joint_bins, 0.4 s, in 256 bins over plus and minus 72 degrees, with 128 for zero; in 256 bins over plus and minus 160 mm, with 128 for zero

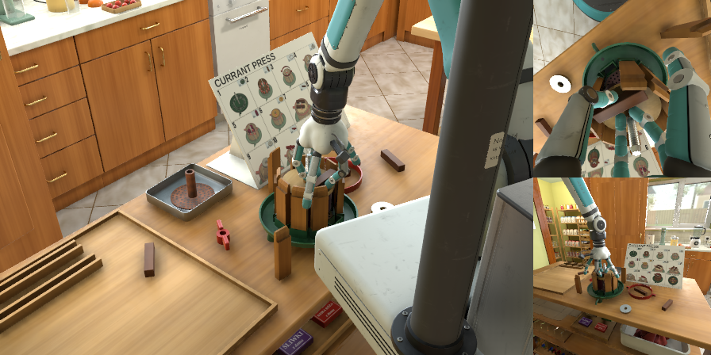R joints 0 31 120 5 25 -34, 525 11 156, 7 4 -100, 87 48 8, 25, tips 0 -24 147, 90 -29 145, 12 15 145, -12 13 145, -100 -32 140. Torso joints 830. Base. Camera -372 504 847, 77 -32 -56, -40 -92 -3

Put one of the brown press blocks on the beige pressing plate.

133 123 139 179 112 74 93 128 122 128 141 124 119 133 135 128 123 137 128 122 126 122 128 128 128 128
